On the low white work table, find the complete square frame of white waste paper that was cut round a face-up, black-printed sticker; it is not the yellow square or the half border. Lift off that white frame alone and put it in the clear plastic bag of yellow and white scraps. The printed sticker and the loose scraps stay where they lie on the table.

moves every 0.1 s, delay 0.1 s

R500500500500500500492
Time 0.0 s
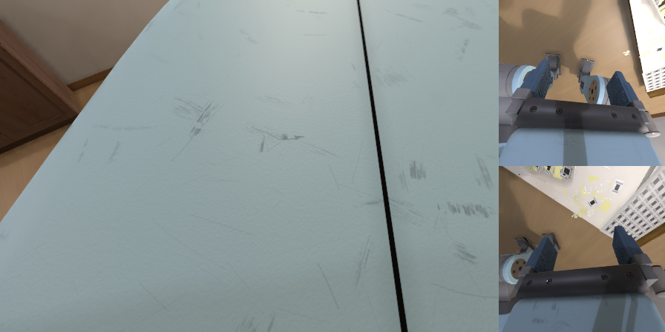C564 R447703381500600500517500598094e527597388 L432702254500600500518500598094e459639159

R501502503500501500500 L499497499
R503505507500502500500 L496493498
R507511514500505500500 L492485496
R511517523500509500492 L487476494
R514523530500510500500 L482468492
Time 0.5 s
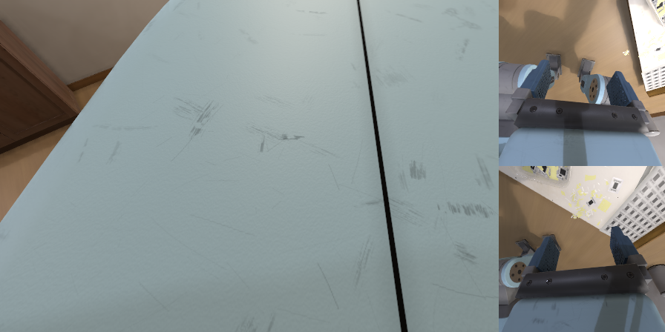C564 R450708387500600500525500597078e528599387 L428696252500600500518500598094e457638157

R516527536500510500500 L479462490
R517528538500510500500 L479460490
R518529539500511500492 L478459490e481491491
R518529539501511500500 L478460489
R518529539501510500500 L478460490
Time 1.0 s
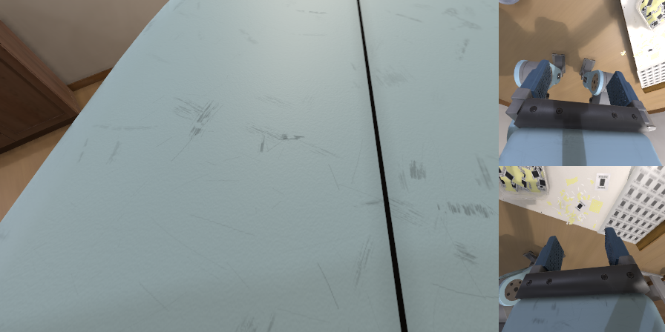C564 R460724408500600499545500590070e525607381 L416673246500600500518500598094e448634151

R516526536501510500500 L480462491
R514524532501510500500 L481466491
R511518525501509500500 L486475493
R507511515501506500500 L491484496
R503506508 L496492498
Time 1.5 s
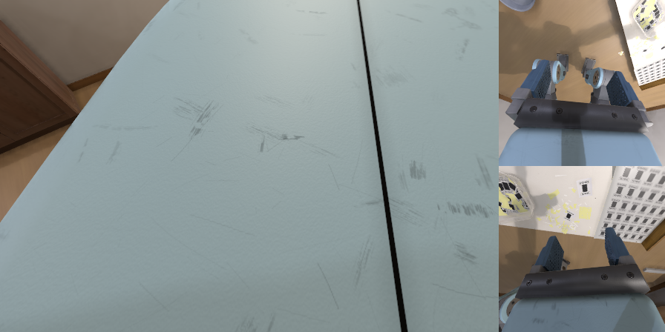C564 R467735423500600500559500581070e513615373 L408657242500600500518500598094e441630150

R501502503500501500500
hold
hold
hold
R499501500 L500501500
R499504500e500503501 L500504500e497503499
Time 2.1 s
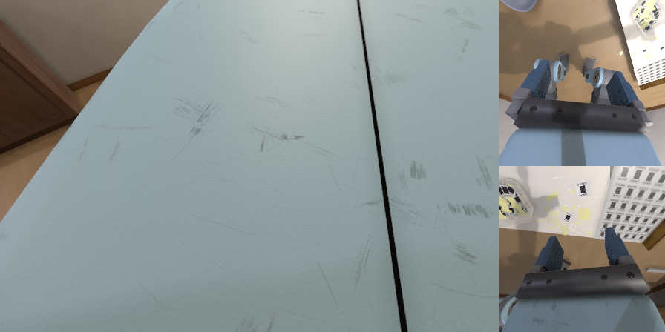C564 R467735424500600500560500580070e511616372 L407657242500600500518500598094e441630150

R500508500e502508502 L500508500e497508499
R500512501e502512501 L500512500e499513500
R500516500e501516501 L500516500e500517501
R500520500e500520500 L500520500e500520500
R500523500e497522498 L500523500e500521500
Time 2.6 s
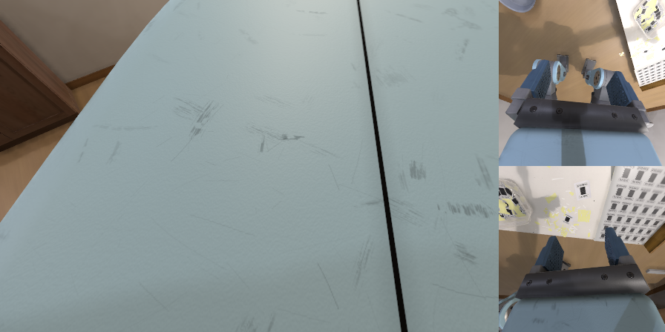C564 R467735424500600500560500580070e511617373 L407657242500600500518500598094e440631150

R500526500e491525495 L500526500e501521500
R500525500e492523495 L500524500e501521500
R500522500e498521499 L499521500e501520500
R500519500e502520501 L499519500e500520500
R500520500e501520500 L500520500e500520500
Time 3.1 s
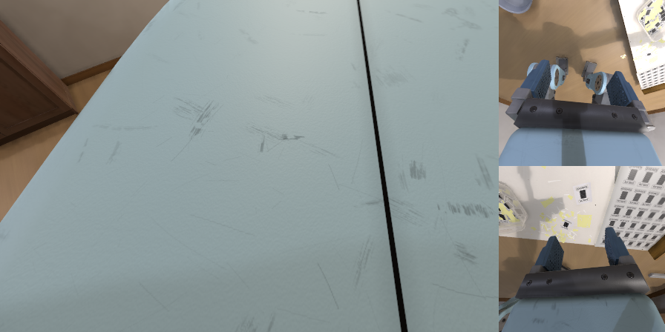C564 R467737424500600500560500580070e509618371 L407658242500600500518500598094e441631150

R500521500e499520500 L500521500e500520500
R500520500e502520501 L500520500e500520500
R500519501e502520501 L500520500e500521500
R500521500e499521499 L500521500e500521500
R500521500e500520500 L500520500e500520500
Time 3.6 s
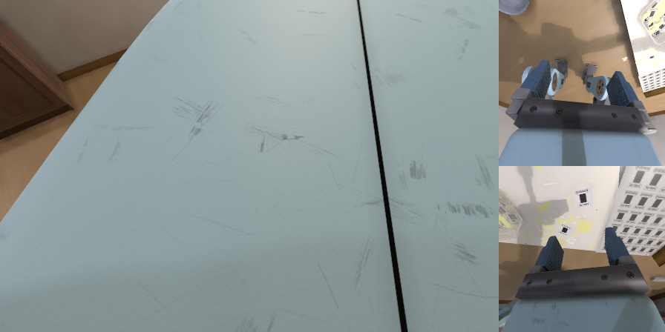C564 R467737424500600500560500580070e508618371 L407658242500600500518500598094e441631150

R500521500e500520500 L500520500e500520500
R500520500e501520500 L500520500e500520500
R499521500e500521499 L500521500e500520500
R500522500e499521499 L500522500e500521500
R500520500e502520501 L500520500e500521500
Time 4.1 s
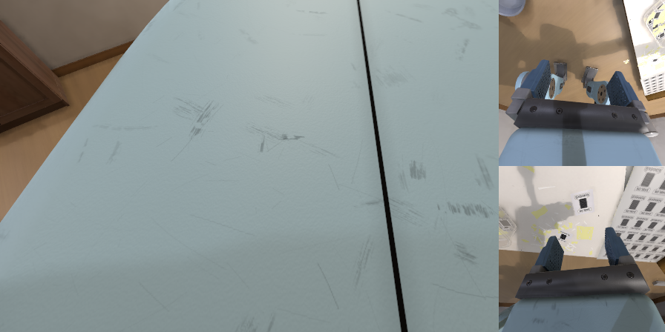C564 R467737424500600500560500580070e508618371 L407658242500600500518500598094e441631150

R500519500e502520501 L500520500e500521500
R500521500e500520500 L500520500e500520500
R500521500e500521500 L500521500e500521500
R500520500e502520501 L500520500e500521500
R500520500e501520500 L500520500e500521500
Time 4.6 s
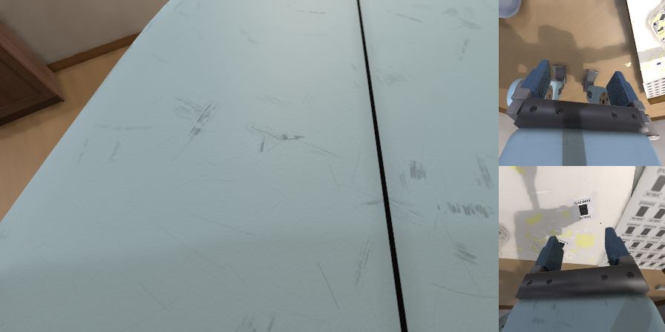C564 R467737424500600500560500580070e509618371 L407658242500600500518500598094e441631150

R500521500e499521499 L500521500e500520500
R500521500e500520500 L500520500e500520500
R500520500e501520501 L500520500e500521500
R500520500e502520501 L500520500e500521500
R500519500e503520501 L500520500e500520500
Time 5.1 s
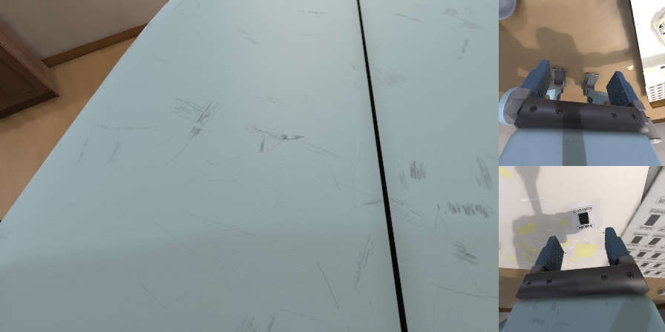C564 R467737424500600500560500580070e509618371 L407658242500600500518500598094e441631150

R500517500e505518503 L500517500e499520500
R500514500e509515505 L500514500e498519501
R500510501e506511503 L500509500e499513501
R500505501e501506500 L500505500
R500502500e499501499
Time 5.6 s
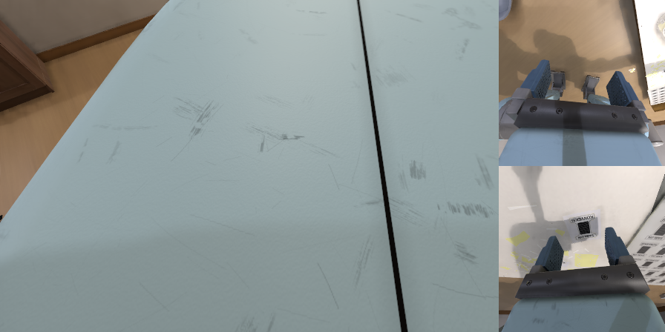C564 R467735424500600500560500580070e512615373 L407656242500600500518500598094e440630150

Re499500499
hold
hold
R500502499501500501460
R500503498501500501460
R500506496501500502460
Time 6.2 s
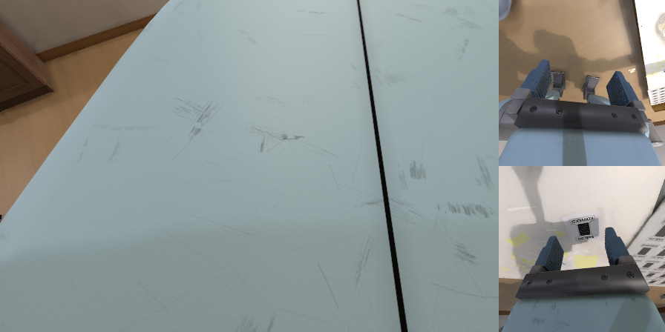C564 R467736424499600501560500580051e512616373 L407656242500600500518500598094e440630150

R499508495502499503478
R500511495502499503500
R500512496
R500510497
R500507498
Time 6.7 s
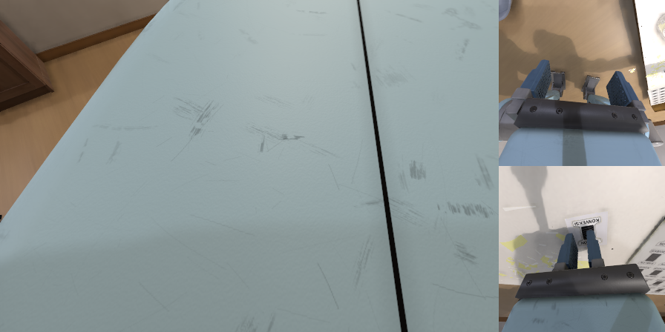C564 R467741421496600503559500581019e509619369 L407656242500600500518500598094e440630150

R500505499
R500504499
R500503501
R500503501
hold
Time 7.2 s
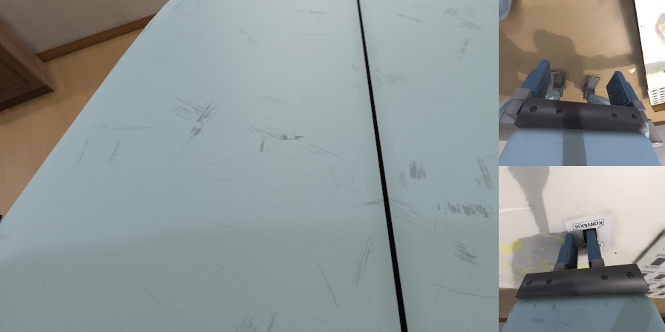C564 R467743421495600503559500581019e504620366 L407656242500600500518500598094e440630150

R500502500
R500503500
R500504499
R502504498
R503504497500500500500
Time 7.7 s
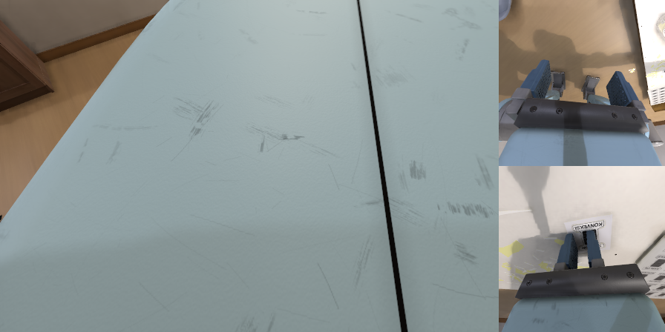C564 R467744422496600503559500581019e501621366 L407656243500600500518500598094e440630150

R505504496499500499500
R506504495499500498500
R506504495499500498500
R506504495498500498500
hold
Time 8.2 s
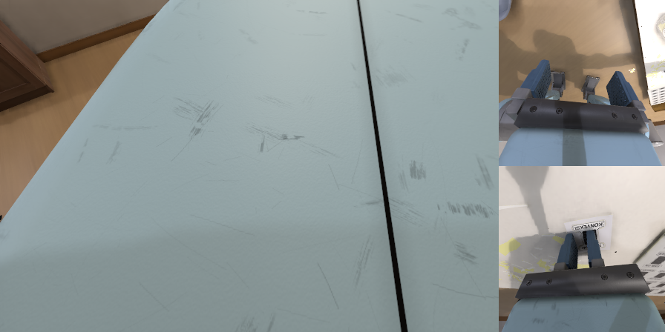C564 R468744421498600501559500581019e503621366 L407656242500600500518500598094e440630150

R502504497
hold
hold
R502505497
R502507497500500500504
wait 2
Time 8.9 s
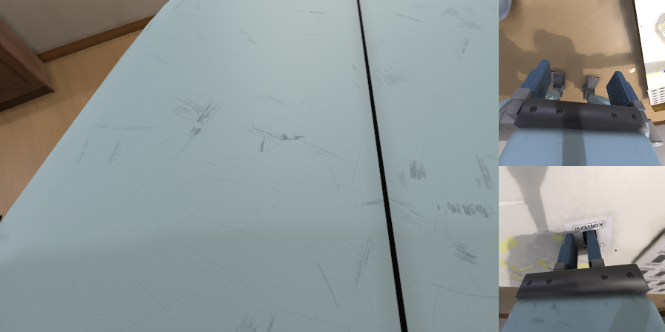C564 R469744421499600501559500581022e501621366 L407656243500600500518500598094e440630150

R502507496
hold
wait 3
R502507496500500501497
hold
hold
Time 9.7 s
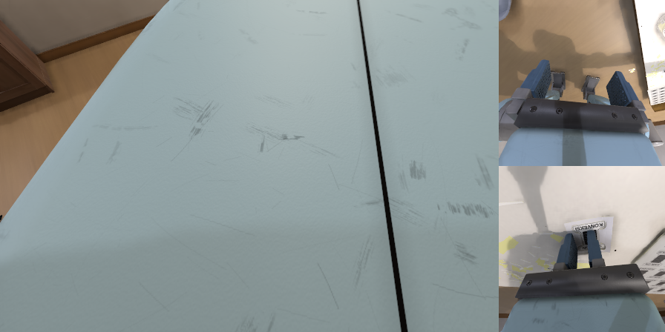C564 R469744421499600501559500581020e502621366 L407656243500600500518500598094e440630150

hold
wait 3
R501503497
R500499498500500500511
R499496498
R498495498 L500500500
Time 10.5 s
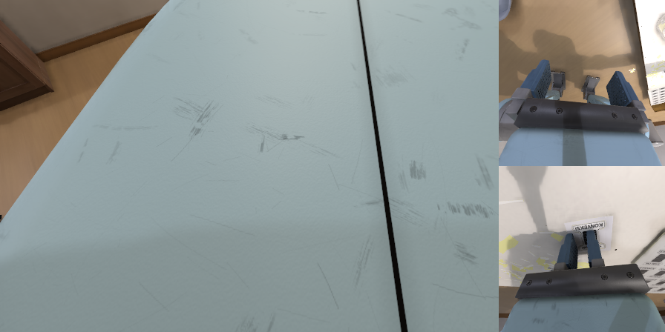C564 R469743420500600501559500581022e507620367 L407656242500600500518500598094e440630150

R498497496
R497500495
R498503496
R499504498
R500503500
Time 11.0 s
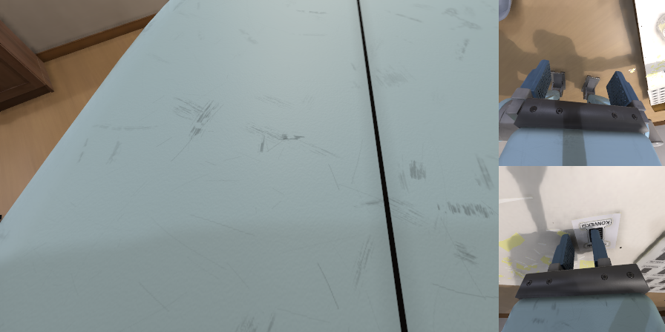C564 R468743418499600501559500581031e508620367 L407656242500600500518500598094e440630150

R500503501
R500503500
R499502499500500500488
hold
R500502499
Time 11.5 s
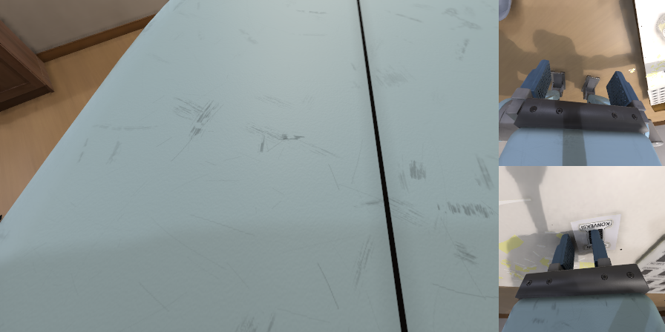C564 R468744419500600501559500581023e505621366 L407656242500600500518500598094e440630150

hold
R500503499
R500503499500500501497
R500502498
hold
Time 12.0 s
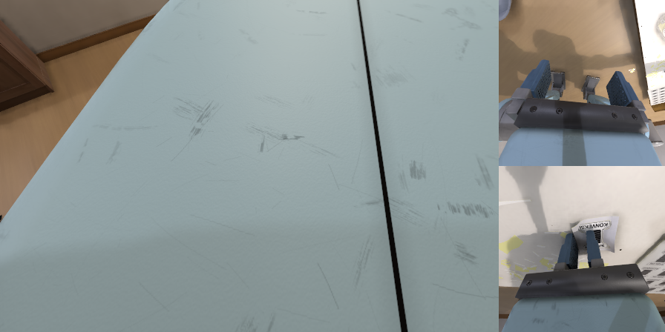C564 R468744419499600501559500581017e506621366 L407656242500600500518500598094e440630150

R500503498
R500501499
R500498499
R501495500500500500504
R502493502500500500533
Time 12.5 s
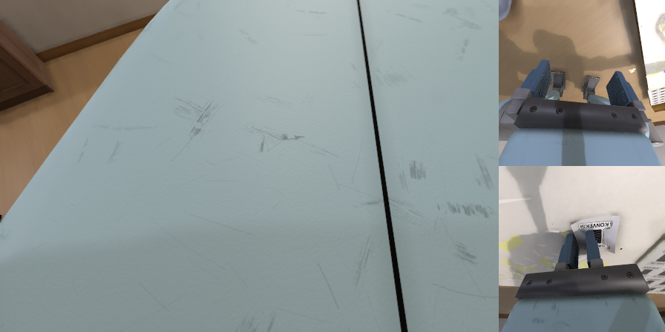C564 R468743418499600501559500581016e509620368 L407656242500600500518500598094e440630150

R505494505
R508495507500500500540
R510498508500500500530
R509501507
R504502504
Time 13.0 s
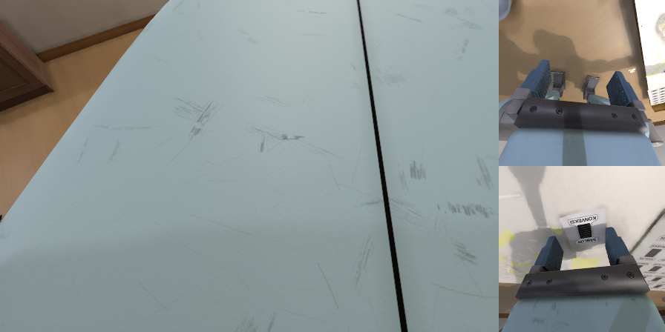C564 R472741422499600501559500581071e511619369 L407656242500600500518500598094e440630150

R501501502
hold
hold
R497500498500500500488
R494500497499500500470
R492501496499501500500
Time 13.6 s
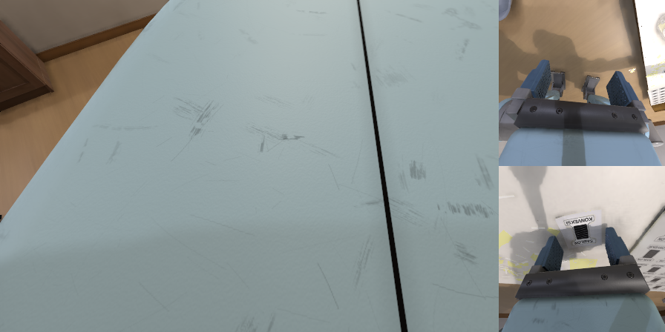C564 R471741422499600501559500581057e510619369 L407656242500600500518500598094e440630150

R491501495499501499480
R493501495
R495502497500501500500
R497503499
R499503500
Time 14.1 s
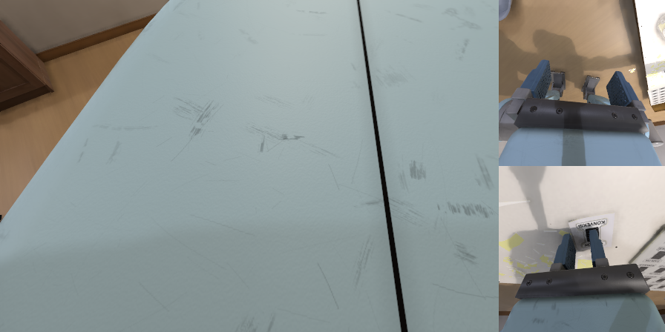C564 R467742420500600499560501580026e506620367 L407656242500600500518500598094e440630150

R500503500
R500503499
R500503500
R500502500
R500502500
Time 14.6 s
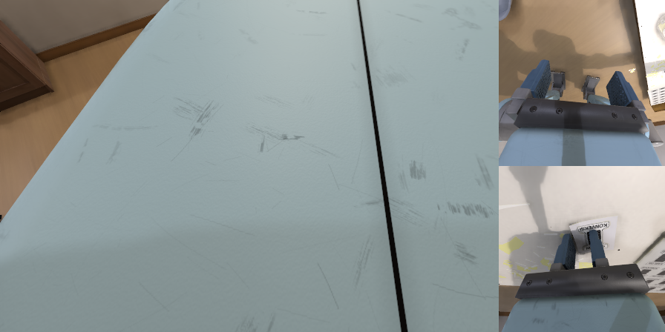C564 R467743420499600499561501580026e502621365 L407656242500600500518500598094e440630150

R501503499
R502503498
R502504498500499500494
hold
R501504498499500500500
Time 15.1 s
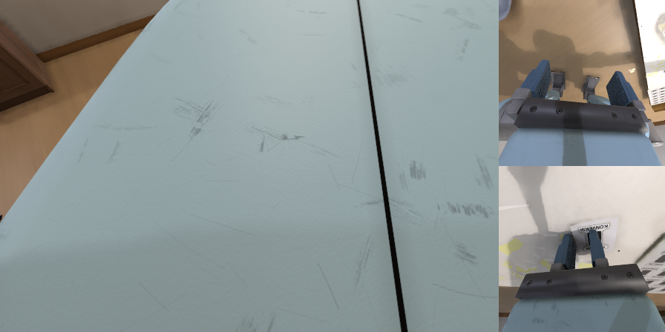C564 R467744420500600500560500580023e500621365 L407656243500600500518500598094e440630150

hold
hold
R501504496
hold
hold
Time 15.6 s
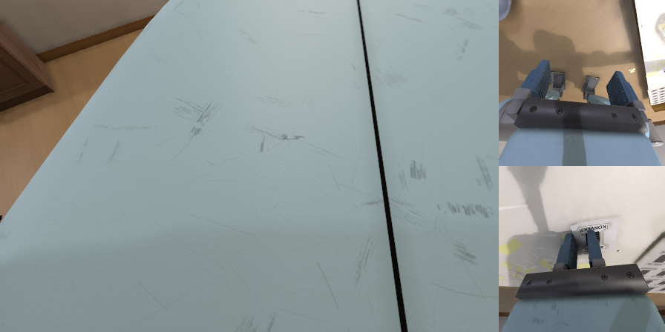C564 R468744420500600500560500580020e500621365 L407656243500600500518500598094e440630150

hold
hold
R500501500500500500500 L500501500
hold
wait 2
R500500500
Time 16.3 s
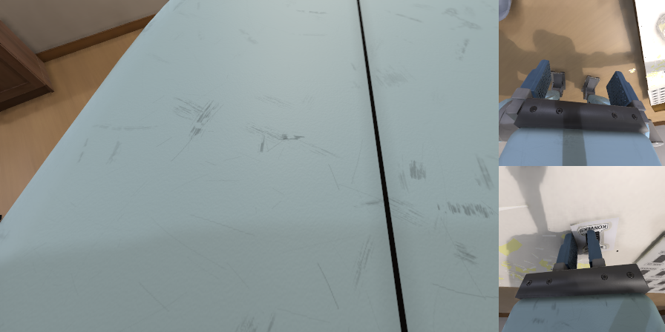C564 R468744420500600500560500580020e501621365 L407657242500600500518500598094e440630150

hold
hold
L500501500
hold
R500502499500500500504
R500503497
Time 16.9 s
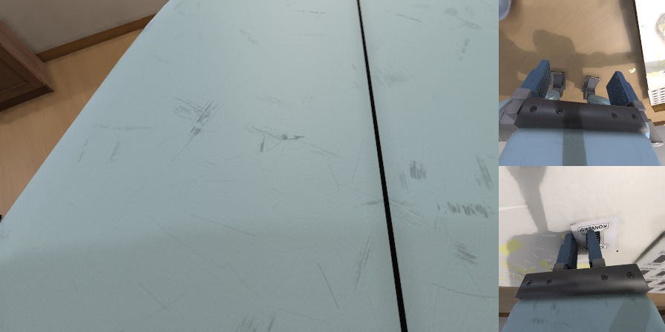C564 R468744420500600500560500580020e500621365 L407657242500600500518500598094e440630150

R501504495499500500500
hold
R501505497 L500500501
hold
hold
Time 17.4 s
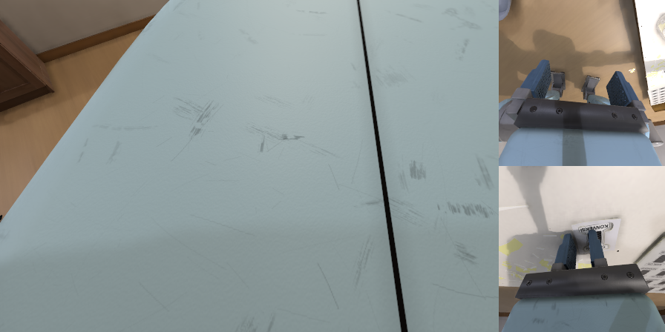C564 R467744421500600500560500580024e498621365 L407657243500600500518500598094e440630150

L500500500
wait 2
R500504495
R499504494
R498504493
R498504493
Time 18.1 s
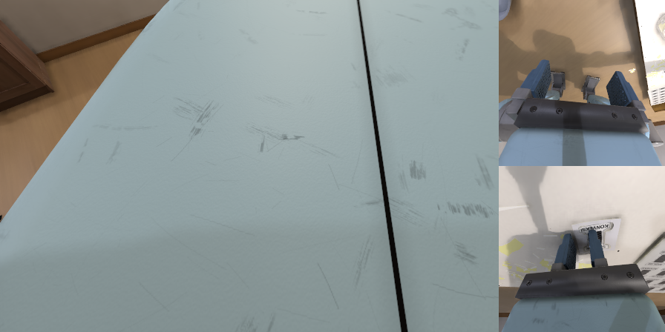C564 R467744420500600500560500580024e501621365 L407657243500600500518500598094e440630150

R498502495
R499500497499500501505
R500499500
R501498502
R500499502
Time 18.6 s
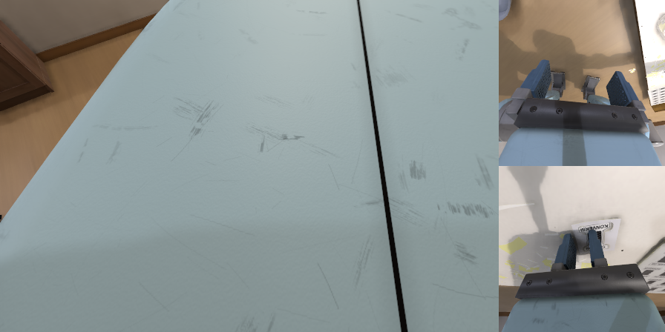C564 R466743419499600499560501580030e503621366 L407657242500600500518500598094e440630150

hold
R500502500
R501502501
R501502500
R501503499
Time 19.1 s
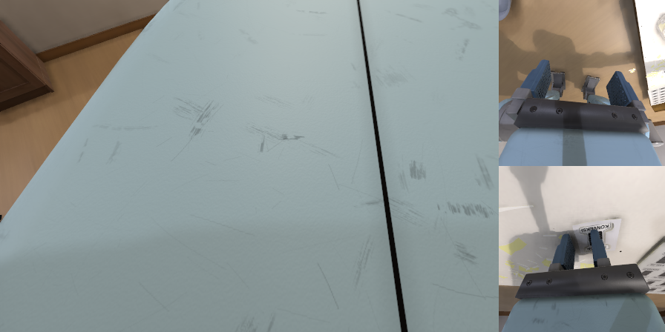C564 R467744420499600499560501580029e500621365 L407657242500600500518500598094e440630150

R501504498
R502505497
hold
hold
R501504497500500500495
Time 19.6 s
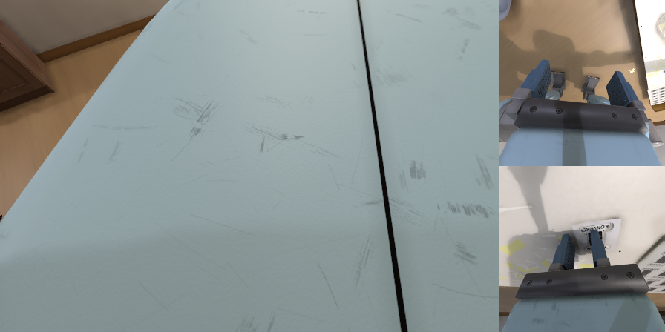C564 R467744420500600500560500580029e499621365 L407657243500600500518500598094e440630150

hold
hold
hold
R501504496499500500497
hold
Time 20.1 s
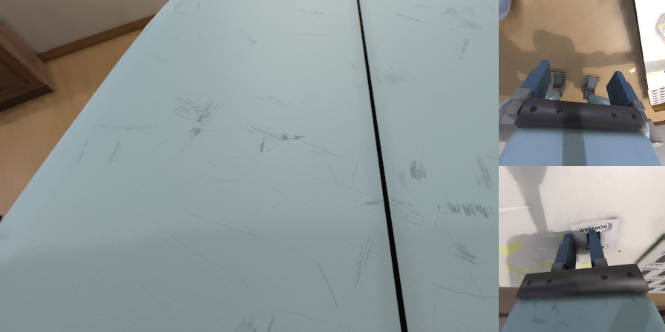C564 R467744420500600500560500580021e500621365 L407657243500600500518500598094e440630150

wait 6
R500503497
R500501498
R500499499
R500497499
R500496500
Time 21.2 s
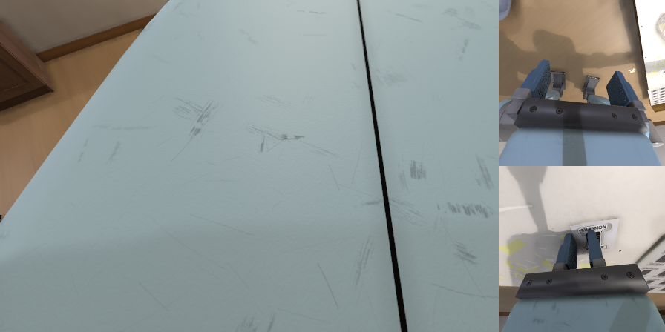C564 R467743419500600499560500580021e503620366 L407657242500600500518500598094e440630150

R501498501500501500495
R501500501
R501501501
R500502501
R500503500
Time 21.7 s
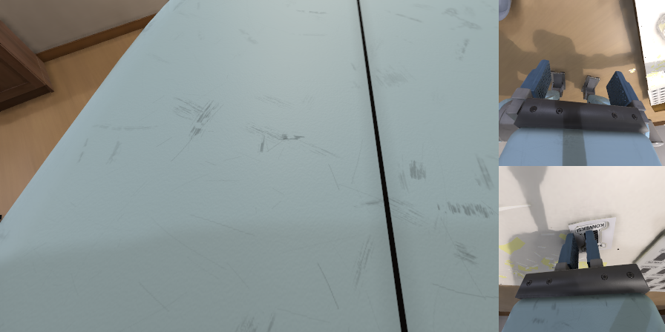C564 R467743420500600499561500579016e502620366 L407657242500600500518500598094e440630150

hold
R501502500
R501503499
R500503498
R501504497500500500500
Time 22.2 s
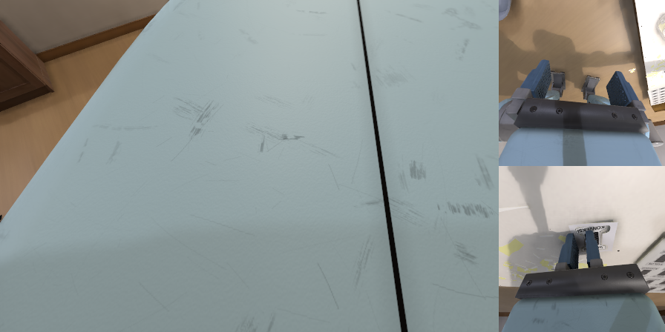C564 R467744420500600500561500579016e499621365 L407657243500600500518500598094e440630150

R501505497
R502505497
R502505496500500500503
hold
hold
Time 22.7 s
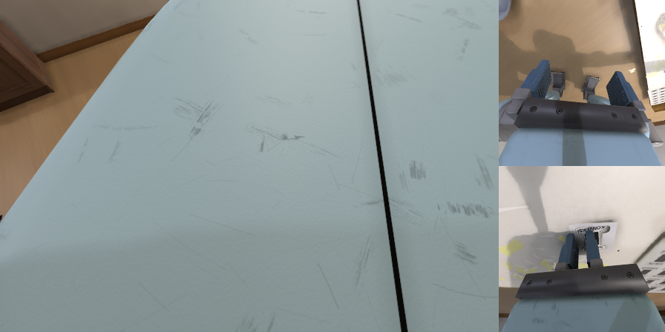C564 R467744420500600500561500579019e500621365 L407657243500600500518500598094e440630150

hold
R501505497
hold
hold
hold
R500503498
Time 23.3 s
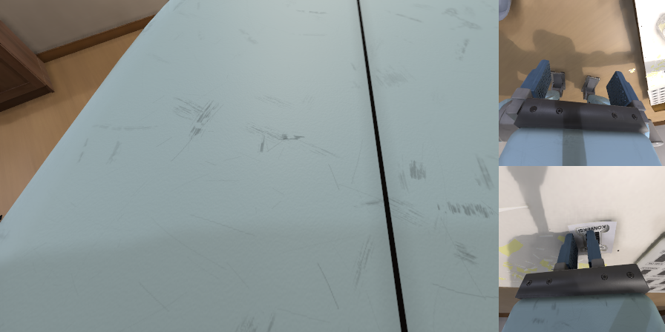C564 R467744420500600500561500579019e500621365 L407657243500600500518500598094e440630150

R500501499
R500498500
R500496500
R502496500500501500500
R502497500499502501527
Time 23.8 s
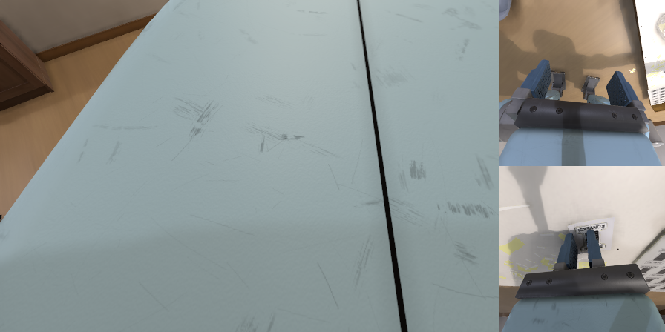C564 R468742420500600500562500579019e505620367 L407657242500600500518500598094e440630150

R503499501
R503500502500500500500
R502502501
hold
R500503500
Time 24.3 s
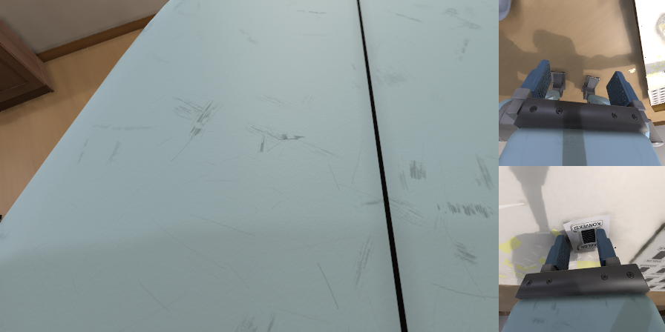C564 R469743420500600499563501578046e505620367 L407657242500600500518500598094e440630150

R500503500
R500503499
R500502501
R501502500
R501503498
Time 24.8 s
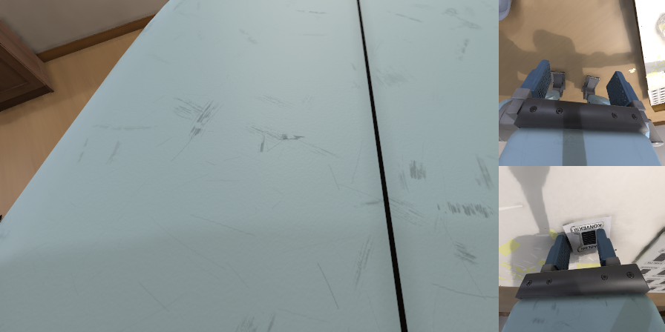C564 R469744421499600500563501578046e501621365 L407657242500600500518500598094e440630150

hold
R502504497
hold
hold
R502504495
R502504494
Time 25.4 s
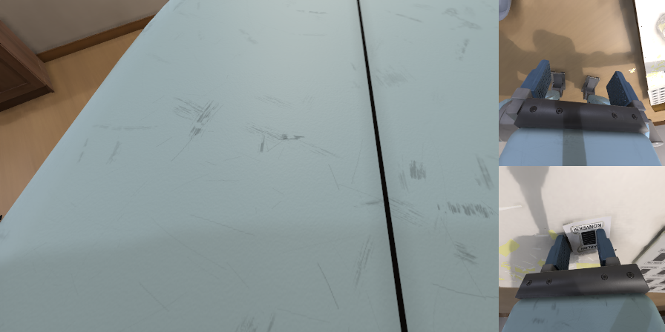C564 R469744421500600500563500578046e501621365 L407657243500600500518500598094e440630150

R502504492
R502504490
R502504490
R502504491
R501503494
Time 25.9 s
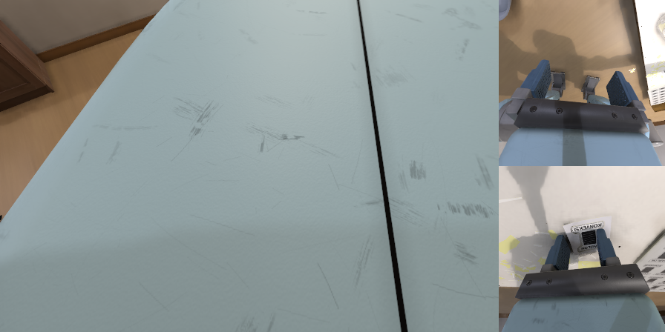C564 R469744418500600500563500578046e508621367 L407657243500600500518500598094e440630150

R500502498
R500501500
R500500500
R500497500
R500495501
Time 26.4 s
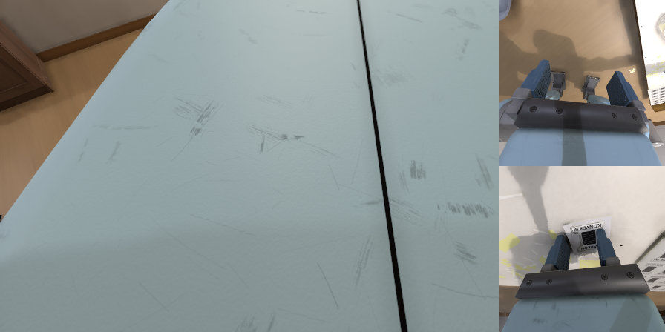C564 R469743417500600500563500578046e510620367 L407657242500600500518500598094e440630150

R502495503
R504498505500500500478
R505500507
R506500509
R506501508
